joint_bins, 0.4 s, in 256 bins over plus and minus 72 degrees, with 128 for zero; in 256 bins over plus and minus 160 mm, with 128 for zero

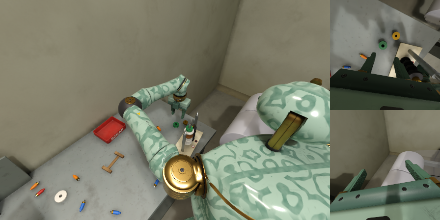R joints 26 4 13 144 148 106 145, 521 -342 1007, 92 -20 -34, -21 -98 2, 110. L joints 109 34 -98 93 -117 102 -11, 546 163 915, 0 0 -100, -60 -80 0, 51. Torso joints 242. Base. Camera -115 312 1594, 72 -8 -69, -11 -99 1

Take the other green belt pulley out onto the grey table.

128 128 128 128 128 128 128 255 142 133 136 154 134 143 143 118 128 128 128 128
